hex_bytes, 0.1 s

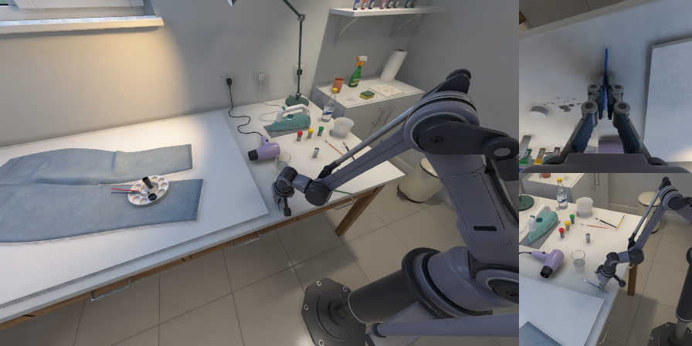R 82 627 424, -3 96 28, -99 0 -10, 2. Camera 1386, 0 73 68, 100 0 0

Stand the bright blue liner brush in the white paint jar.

7F58007D8800800800FFC
